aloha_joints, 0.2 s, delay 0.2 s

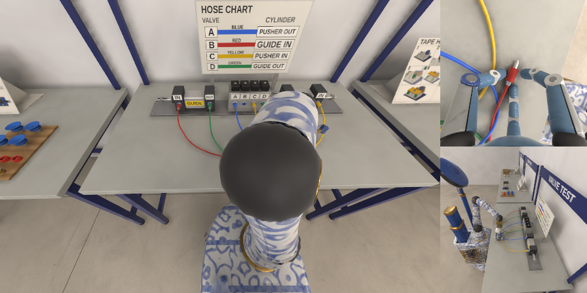R joints 87 -20 63 128 -2 56 171, 327 -148 19, -6 -34 -94, -96 27 -3, 28, tips 0 -24 146, 19 11 146, -18 11 145. Torso joints 338. Base. Head 0 53. Camera 15 151 505, 61 0 -79, 0 -100 0
[1.525, -0.357, 1.094, 2.233, -0.027, 0.985, 2.992, 0.20, 0.000, -0.024, 0.146, 0.019, 0.011, 0.146, -0.018, 0.011, 0.145, 0.338, 0.000, 0.000, 0.000, 0.001, 0.918]

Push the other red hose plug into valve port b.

[1.565, -0.363, 1.132, 2.257, -0.009, 0.946, 2.980, 0.18, 0.000, -0.020, 0.146, 0.017, 0.010, 0.146, -0.019, 0.011, 0.146, 0.338, 0.000, 0.000, 0.000, 0.000, 0.918]
